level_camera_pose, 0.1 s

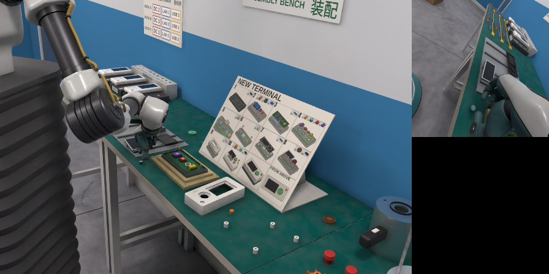R -177 604 1167, 1 100 0, -37 0 93, 12, tips 18 28 106, 17 66 108, 7 43 74, -10 40 66, -22 40 59. Base. Camera 625, 2 41 91, 100 -5 0
R456651542501600500463500593012t500500500i500500500m500500500r500500500l500500500 B500500500

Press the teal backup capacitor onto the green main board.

R455652542500600501460499592012i500499500l501499501
